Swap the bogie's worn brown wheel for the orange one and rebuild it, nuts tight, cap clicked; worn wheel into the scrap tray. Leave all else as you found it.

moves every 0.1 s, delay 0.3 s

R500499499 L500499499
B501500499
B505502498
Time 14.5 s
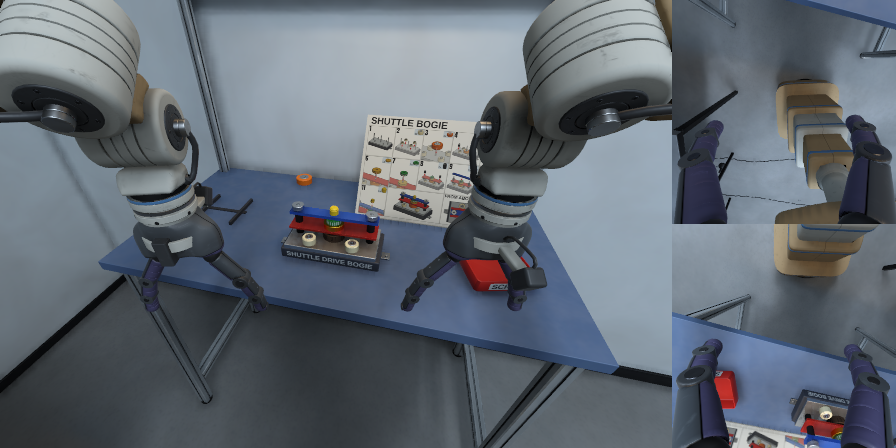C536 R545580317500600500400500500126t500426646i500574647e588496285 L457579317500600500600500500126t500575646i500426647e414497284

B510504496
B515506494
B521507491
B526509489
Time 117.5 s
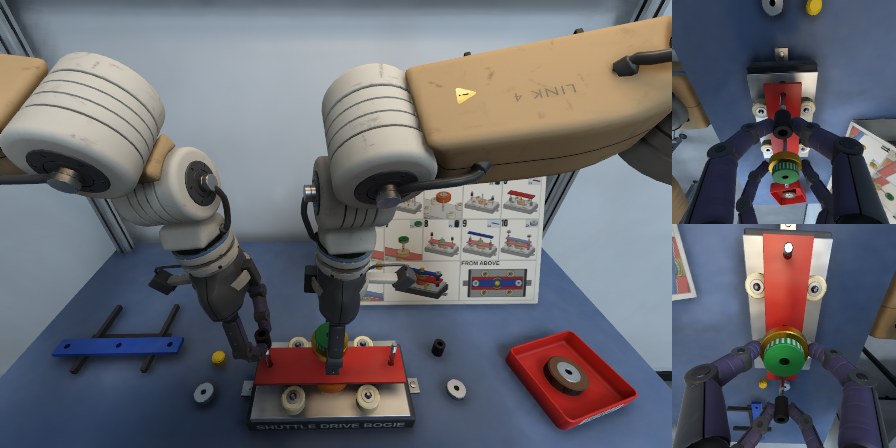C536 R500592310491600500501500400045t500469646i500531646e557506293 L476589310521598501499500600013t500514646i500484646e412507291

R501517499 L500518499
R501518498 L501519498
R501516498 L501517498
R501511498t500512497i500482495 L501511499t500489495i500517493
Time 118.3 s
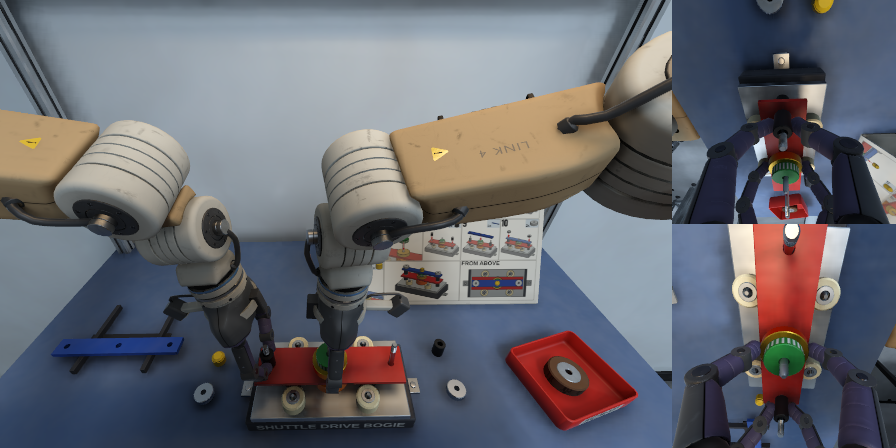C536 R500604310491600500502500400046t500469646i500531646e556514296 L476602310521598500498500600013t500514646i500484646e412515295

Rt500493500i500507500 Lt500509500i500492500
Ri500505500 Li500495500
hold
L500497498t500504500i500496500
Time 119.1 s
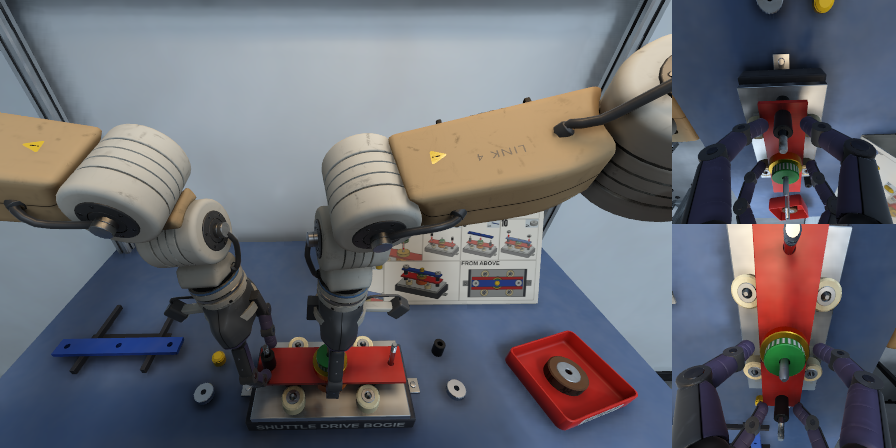C536 R500604311491600500501501400062t500460646i500539646e556514297 L476602310521598501498500600035t500526646i500475646e412515295

R512462502499500501500t500512500i500488500 L465483507500500503500
R525469506499500502500t500512500i500488500 L455495509500500503500
R540481512500500503500i500492500e541488498 L450505510499500503500
R550492515500500503500i500494499 L451509510500500504500
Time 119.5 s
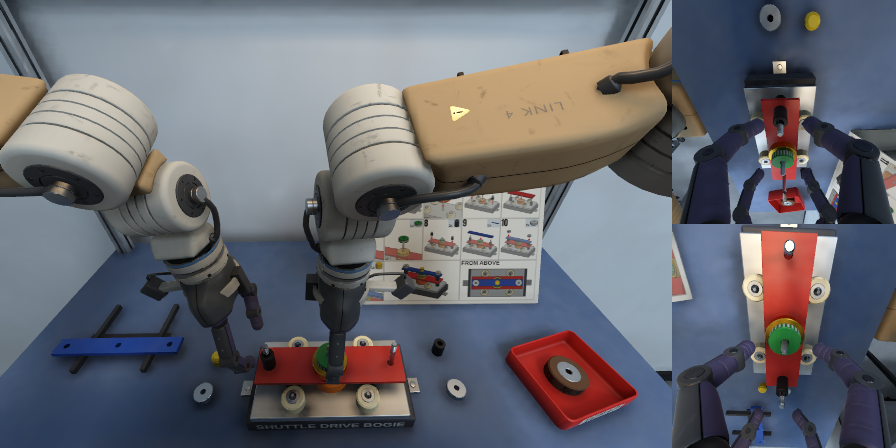C536 R500593311491600501501501400058t500463646i500537646e557509294 L471592312519598501498499600040t500529646i500471646e409509291

R555499516t500503500i500497500 L452511510500500504500
R557501517499500502500t500504500i500494499 L451512509500500504500
R554508516500499503500t500502500i500498500 L451513509500500503500
R552517515500500503500t500504499i500493499 L450513509500500503500e483507490
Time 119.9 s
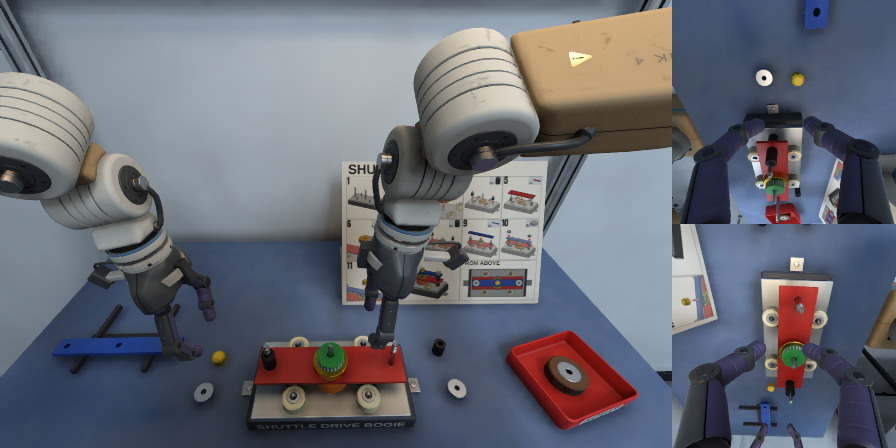C536 R517586316487599500501501400037t500473646i500526646e573504293 L450594316515599501498500600041t500529646i500471646e397510286

R545530513500500502500t500500501i500501501 L450513510500500504500
R537540510500500502500i500501501 L450512510501500504500
R527544507500500502500t500498501 L451512510501499504500
R518544505500500502500e512526506 L452513509
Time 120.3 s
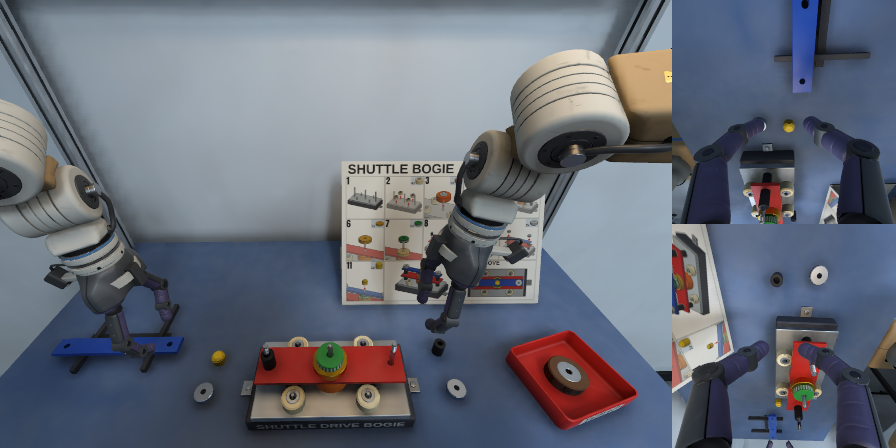C536 R539592323483598500502500400028t500477645i500522646e593507291 L429600321512599500498500600041t500529646i500471646e387514281

R509532502 L461519507500500503500
R504519500501500501500 L472525505500500504500e498517506
R501507499 L486523502e499518507
L496515500
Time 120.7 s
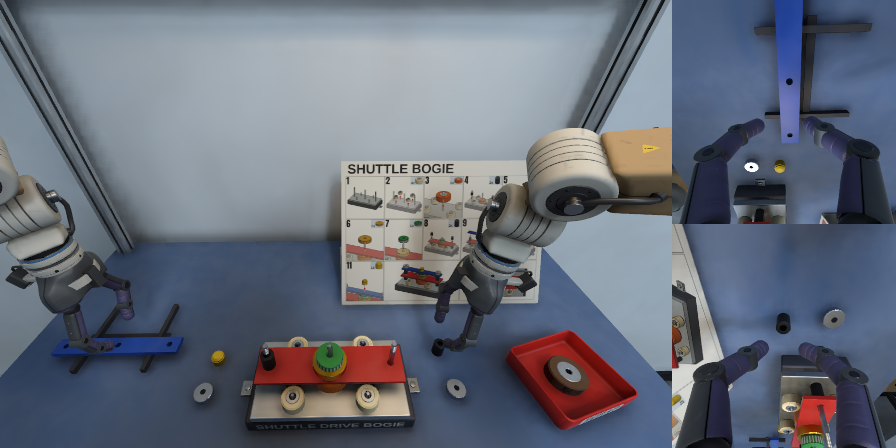C536 R549610326480598499502499400031t500475646i500523647e602519293 L408606325508600500497500600041t500529646i500471646e382518278

L500506499
L501501499
hold
hold
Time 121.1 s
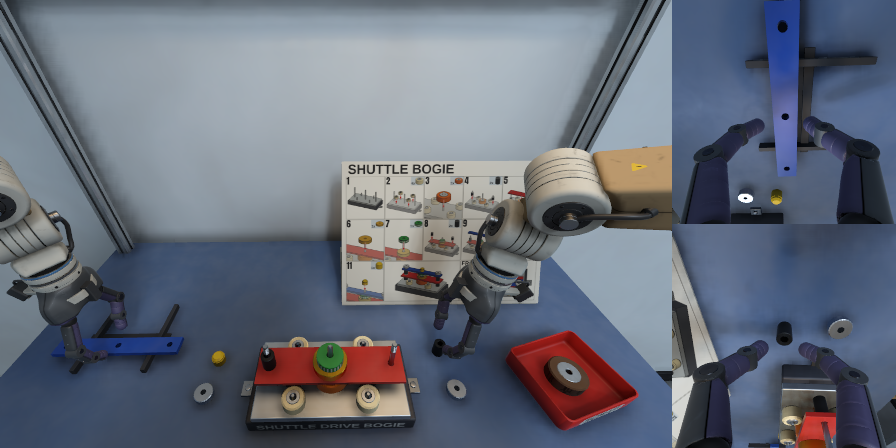C536 R549613326479598500502500400031t500475646i500523647e603522294 L403615326505600500497500600041t500529646i500471646e380524279

R500503499 L502503500
R500508499500501500500 L503507501t500494500i500505500
R500512499 L502511500
R501512499t500506500i500495500 L501512499t500494500e500513504
R501511499 L500508499t500494500i500505500e498513502
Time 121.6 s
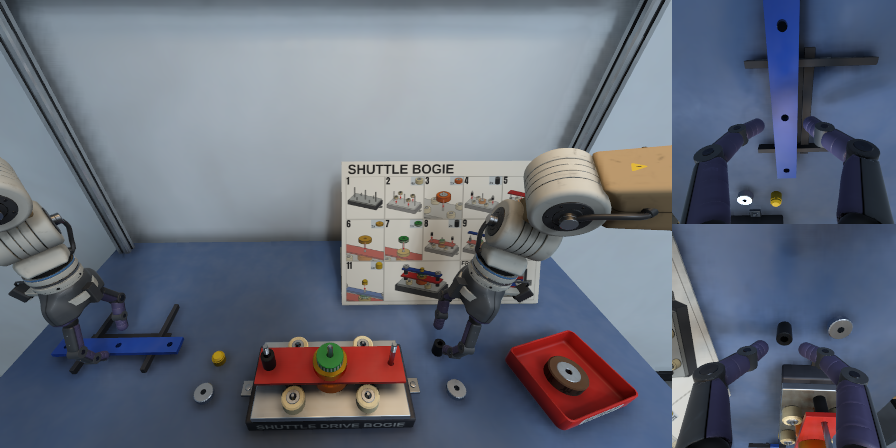C536 R549614326479598500502500400031t500475646i500523647e602522294 L403616327505600500497500600041t500529646i500471646e381525280

R500508499t500506500i500495500 Lt500494500i500505500e500506502
R500504498t500506500i500495500 Lt500499500i500505500
R501501498t500506500i500495500 Lt500496498i500506498
Rt500506500i500495500 Lt500489495i500516494
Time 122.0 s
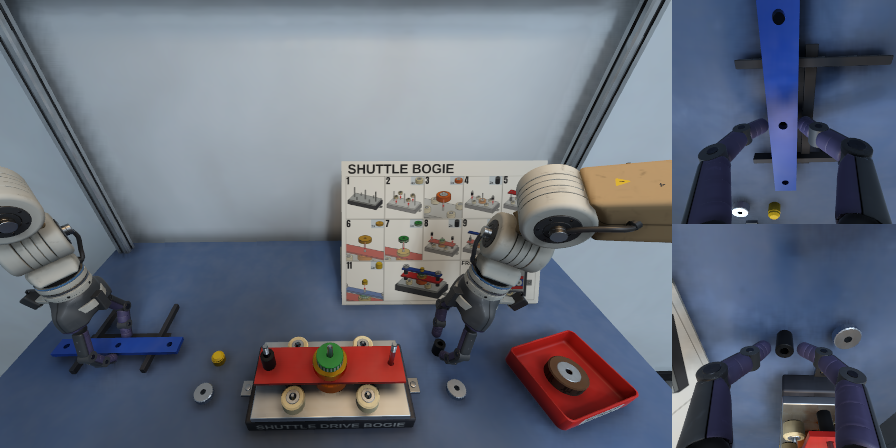C536 R549619326479598500501500400024t500479646i500520647e602525295 L403621327505600500497500600029t500522646i500476646e380529281

Rt500504498i500493498 Lt500481492i500525489
R501498499t500511495i500483493 L501497499t500481492i500526489
R501494499t500517491i500474487 L502489498i500526489
R500488499t500518491i500473486 L504480498
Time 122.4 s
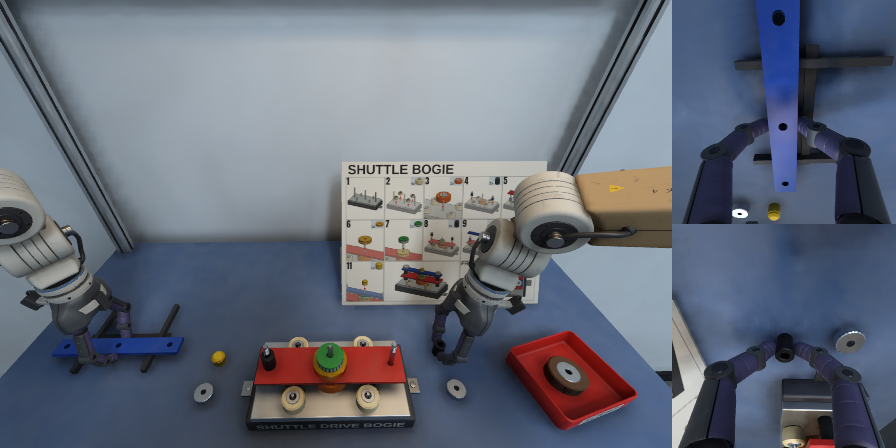C536 R549621326479598500501500400016t500484647i500518647e602526295 L403621327505600500497500600025t500520646i500478646e380529281

R498475497t500518492i500473487 L513468494
R494465495 L525461490
R489458491 L535459487e511473500
R484456488 L541462485500501500500e517471503
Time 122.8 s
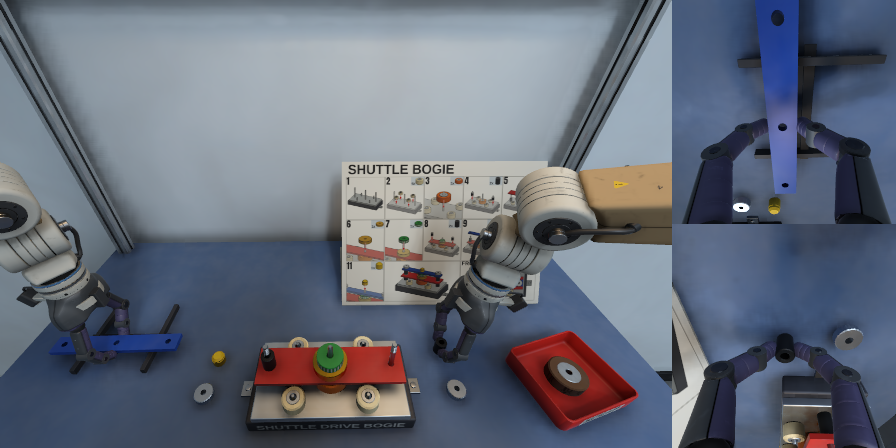C536 R549619326479598500501500400013t500486646i500516646e602525295 L404617327505600500497500600024t500519645i500479646e380528280

R481456487 L544464484e520470503
R480456487 L545465484e522470503
R479456486 L547467483e524474505
R479459486 L548473482e525480507
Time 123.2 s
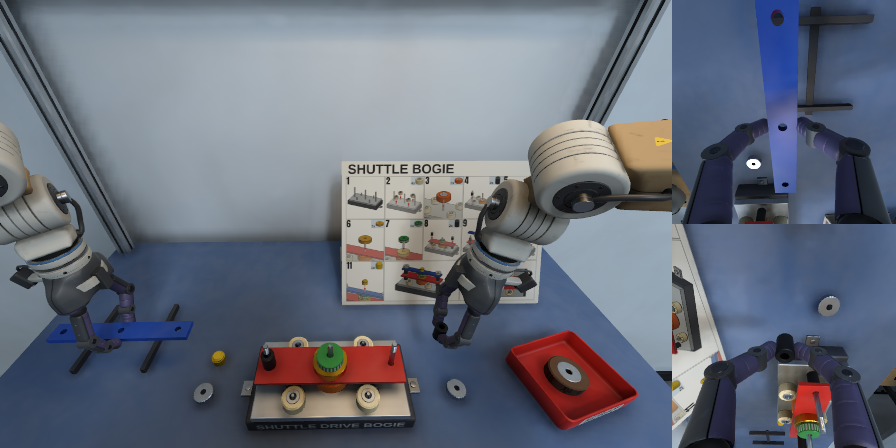C536 R544602323479598500501501400013t500486646i500516646e601516292 L416602322505600501498499600024t500519645i500479646e383517279

R473468482 L550481481
R468480480 L549488481
R471500481e479496505 L539493484
R478515486 L527497489
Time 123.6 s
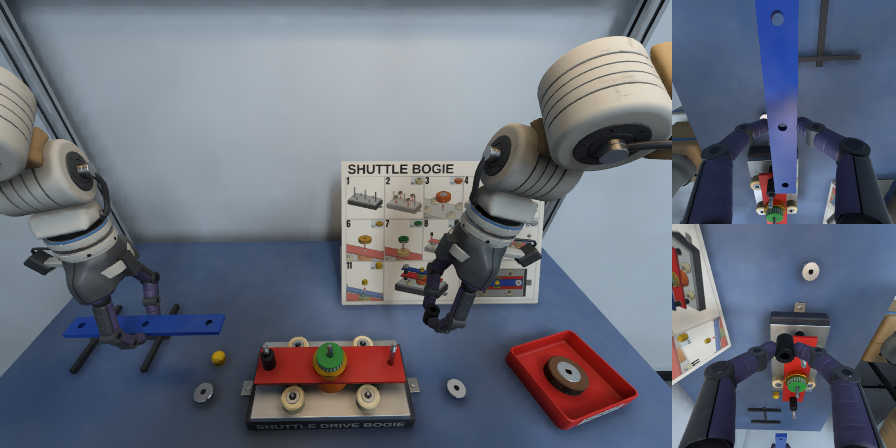C536 R536585318479598500501501400013t500486646i500516646e596506289 L435589316505600501498499600024t500519645i500479646e392507280

R489518492 L513499494
R496514496
R500507498
hold
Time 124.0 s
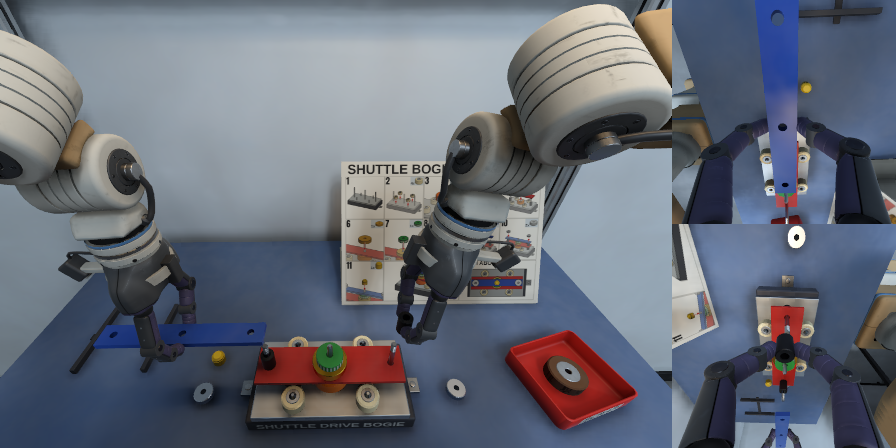C536 R524584312480598500501500400013t500486646i500516646e589503290 L451587310504600501498499600024t500519645i500479646e401503284

hold
hold
hold
R500500500
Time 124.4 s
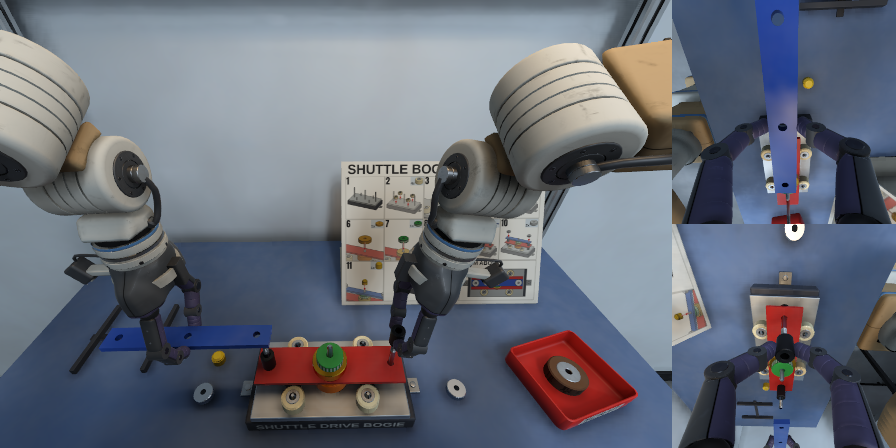C536 R523588311479598500501500400013t500486646i500516646e588505292 L452587309505600501498500600024t500519645i500479646e402503284

R500501501
R500502500
R500503499
R500505499
R501507499
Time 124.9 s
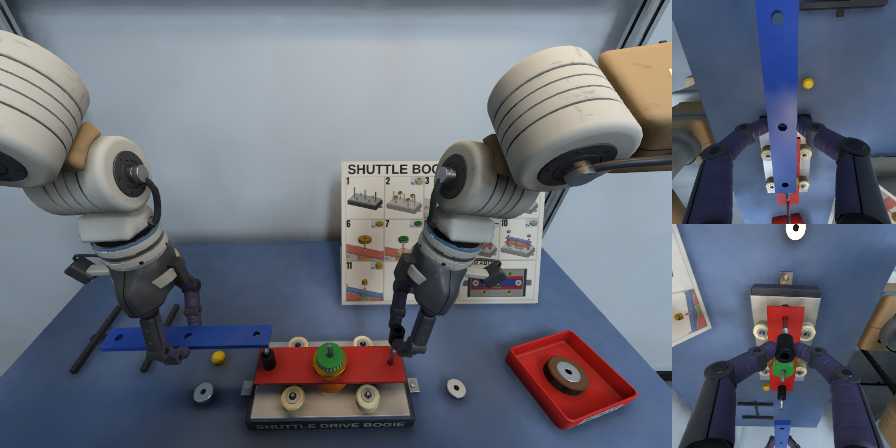C536 R523588311479598500501500400013t500486646i500516646e588506292 L452587309505600500498500600024t500519645i500479646e402503284

R501511499
R501515499
R500518499
R501519499
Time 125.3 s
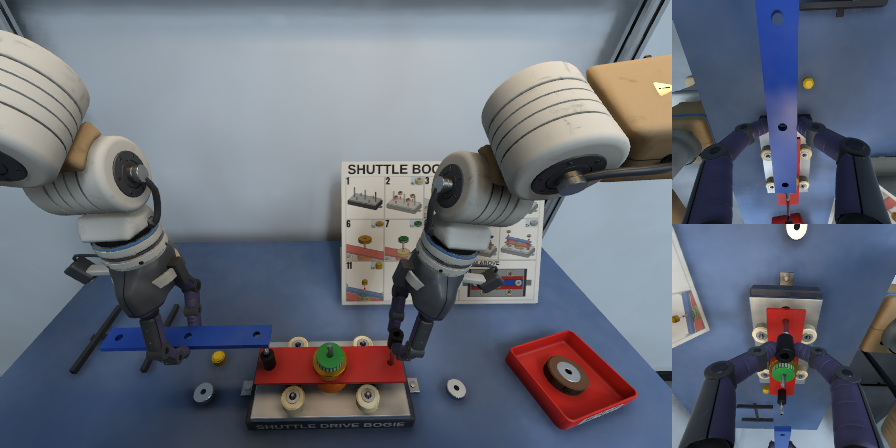C536 R523591311479598500501500400013t500486646i500516646e588507293 L452587309505600501498500600024t500519645i500479646e402503284

R501517499
R501512499t500513494i500479491
R501506499t500505499i500492498
R501502499t500499500i500501500
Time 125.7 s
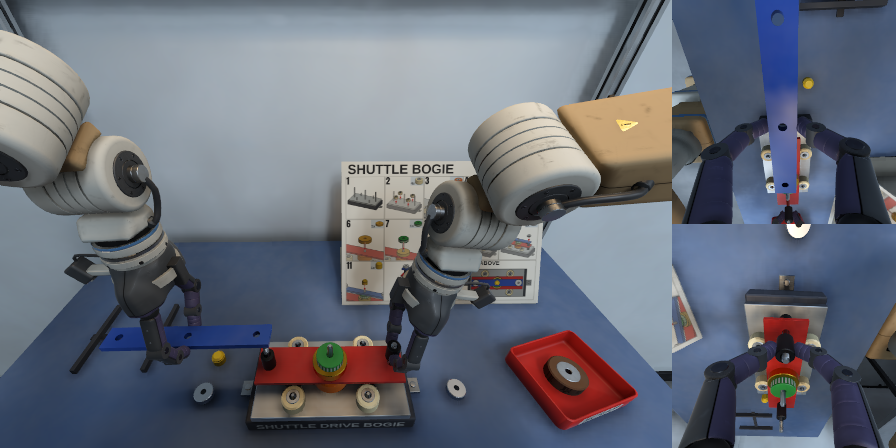C536 R523599311479598499501500400013t500486646i500516646e587512295 L452587309505600501498500600024t500519645i500479646e402503284

Rt500497500i500503500
R500500499t500495499i500504499
Rt500490500i500508500
Rt500492500i500507500
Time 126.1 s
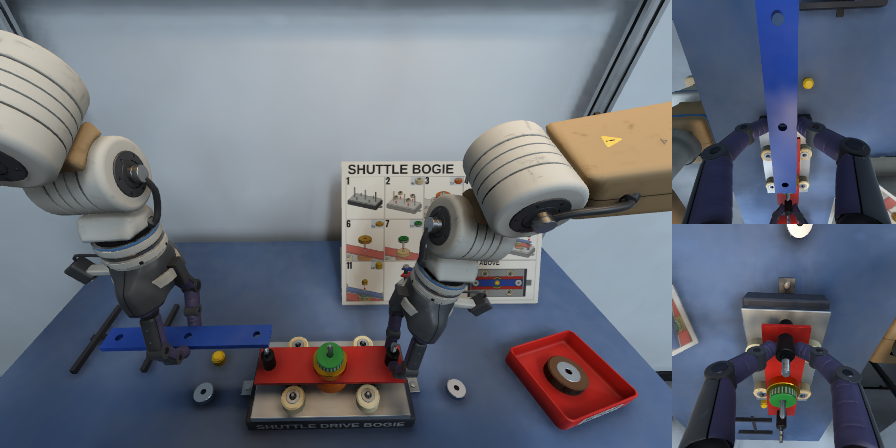C536 R523602311479598500501500400016t500485646i500518647e587514297 L452587309505600500498500600024t500519645i500479646e402503284

Ri500503500
Rt500499500
hold
R500498498
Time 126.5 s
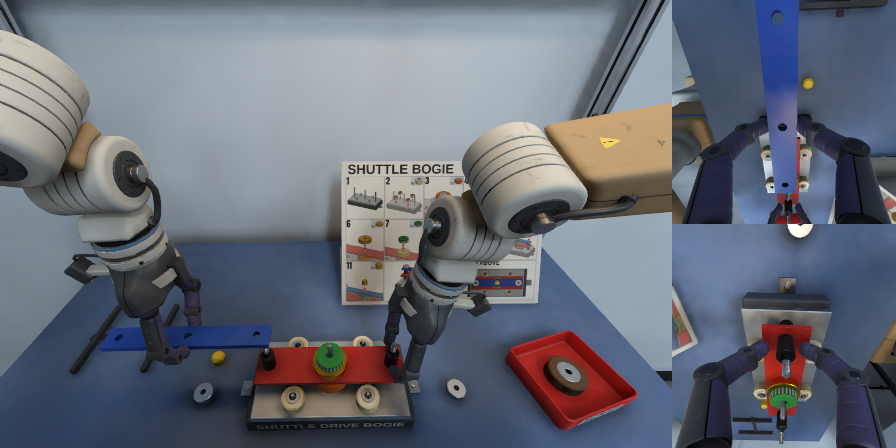C536 R523602311479598500501500400032t500476646i500525647e587514297 L452587309505600500498500600024t500519645i500479646e402503284

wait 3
R502488499t500496500i500504500 L508499499
R503478498 L518499499
R504473497i500504500 L532498499
R504474497 L544498500
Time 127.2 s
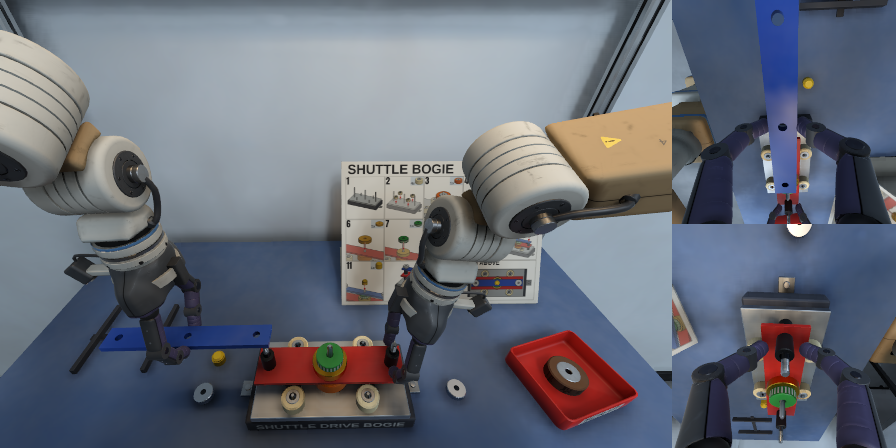C536 R523602311479598500501500400032t500475646i500524646e587514297 L452587309505600500498500600024t500519645i500479646e402503284

R503483499 L552498500
L555498500500500501500e553498510
R500498499 L554499500e554499506
L554499500t500482493i500527488e554501503
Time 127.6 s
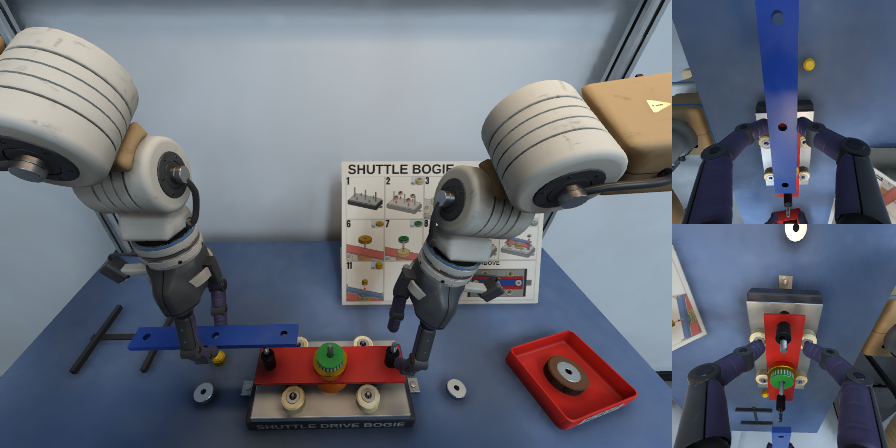C536 R524592311479598500501500400040t500471646i500528646e589509294 L464587310505600500498500600024t500519645i500479646e412503289

L550499500
L544501500
L529507499
L514511499
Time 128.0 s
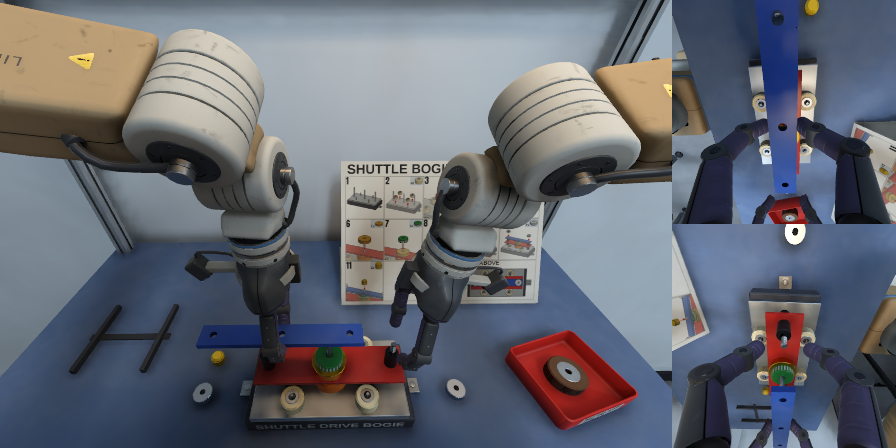C536 R524591311479598500501500400040t500471646i500528646e589508293 L486587310503600500498500600024t500519645i500479646e434502291

L503508500
hold
hold
hold
